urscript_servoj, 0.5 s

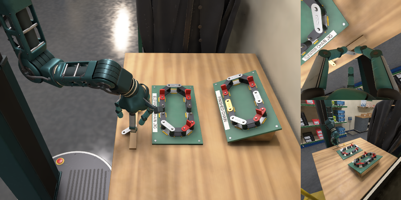R joints 28 -5 115 28 -82 134, 381 -106 72, 0 -2 -100, -94 -35 0, 54, tips 0 -19 153, 17 10 153, -57 33 152. Torso joints 805. Base. Camera 398 -681 752, 4 71 -70, 100 -5 1
servoj([0.4933, -0.0813, 2.0018, 0.4960, -1.4241, 2.3396])
rq_move(162)
set_thumb([0.000, -0.019, 0.153])
set_index([0.017, 0.010, 0.153])
set_middle([-0.057, 0.033, 0.152])
set_torso([0.805])
set_base([0.000, 0.000, 0.0000])

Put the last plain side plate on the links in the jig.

servoj([0.6659, -0.2419, 2.1178, 0.6167, -1.5257, 2.1147])
set_thumb([0.000, -0.020, 0.153])
set_middle([-0.057, 0.034, 0.152])
set_base([0.000, 0.000, 0.0002])
